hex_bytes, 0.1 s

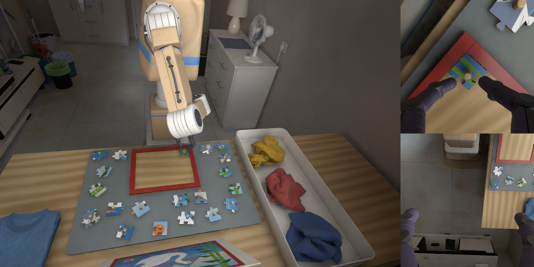R -390 189 858, 0 100 0, 19 0 -98, 126, tips 0 -74 146, 0 74 147. L -5 735 697, 0 100 0, 83 0 -56, 29, tips 0 23 146, 0 -22 146. Base. Camera 805, 7 68 73, 100 -10 0

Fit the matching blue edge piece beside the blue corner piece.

8008008008008008000008008008008008008008088067F4800800800C3C800800800800800800800800800
